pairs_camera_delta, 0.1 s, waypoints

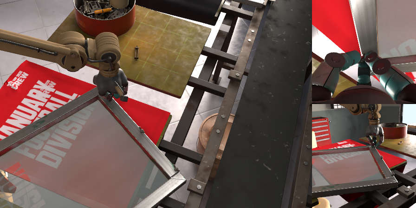R -152 -34 1175, -6 58 81, -100 -2 -5, 11, tips 0 -18 118, 12 7 121, -14 8 122. Camera 1001, 6 -58 -81

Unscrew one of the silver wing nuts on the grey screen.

position x=-1 y=+0 z=+0 rotation rx=-0.1 ry=+0.4 rz=+0.4 grip=-2 thumb thumb_x=+0 thumb_y=+0 thumb_z=+0 index index_x=+1 index_y=+0 index_z=+0
